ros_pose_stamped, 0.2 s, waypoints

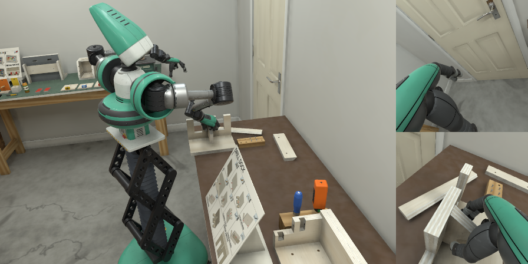R 430 16 90, 18 31 -93, 88 -48 1, 35, tips 14 22 124, 23 72 126, 7 72 125, -10 40 64, -22 39 60. L 448 349 338, 17 1 -99, -98 -9 -17, 96, tips 15 13 123, 23 -106 124, 7 -106 126, -10 -40 66, -22 -39 60. Base. Camera -517 -1338 971, 47 74 -48, 82 -57 -8
right_pose: {position: {x: 0.4300, y: 0.0162, z: 0.0896}, orientation: {x: -0.844, y: -0.504, z: -0.161, w: 0.090}}
right_gripper: {position: 0.0350}
right_thumb: {thumb_x: 0.0144, thumb_y: 0.0217, thumb_z: 0.1242}
right_index: {index_x: 0.0234, index_y: 0.0715, index_z: 0.1256}
right_middle: {middle_x: 0.0067, middle_y: 0.0718, middle_z: 0.1255}
right_ring: {ring_x: -0.0098, ring_y: 0.0404, ring_z: 0.0636}
right_little: {little_x: -0.0218, little_y: 0.0388, little_z: 0.0596}
left_pose: {position: {x: 0.4480, y: 0.3487, z: 0.3383}, orientation: {x: -0.735, y: 0.673, z: -0.060, w: 0.062}}
left_gripper: {position: 0.0960}
left_thumb: {thumb_x: 0.0154, thumb_y: 0.0127, thumb_z: 0.1229}
left_index: {index_x: 0.0235, index_y: -0.1059, index_z: 0.1242}
left_middle: {middle_x: 0.0066, middle_y: -0.1061, middle_z: 0.1257}
left_ring: {ring_x: -0.0100, ring_y: -0.0400, ring_z: 0.0660}
left_little: {little_x: -0.0216, little_y: -0.0386, little_z: 0.0598}
base: {forward: 0.0000, left: 0.0000, turn_left: 0.000}

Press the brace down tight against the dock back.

right_pose: {position: {x: 0.4285, y: 0.0186, z: 0.0689}, orientation: {x: -0.843, y: -0.503, z: -0.165, w: 0.096}}
right_gripper: {position: 0.0347}
right_thumb: {thumb_x: 0.0146, thumb_y: 0.0213, thumb_z: 0.1242}
right_index: {index_x: 0.0234, index_y: 0.0716, index_z: 0.1256}
right_middle: {middle_x: 0.0066, middle_y: 0.0719, middle_z: 0.1254}
right_ring: {ring_x: -0.0096, ring_y: 0.0404, ring_z: 0.0674}
right_little: {little_x: -0.0213, little_y: 0.0393, little_z: 0.0593}
left_pose: {position: {x: 0.4495, y: 0.3493, z: 0.3375}, orientation: {x: -0.735, y: 0.673, z: -0.060, w: 0.062}}
left_index: {index_x: 0.0234, index_y: -0.1058, index_z: 0.1242}
left_middle: {middle_x: 0.0066, middle_y: -0.1054, middle_z: 0.1257}
left_ring: {ring_x: -0.0101, ring_y: -0.0400, ring_z: 0.0658}
left_little: {little_x: -0.0212, little_y: -0.0391, little_z: 0.0594}
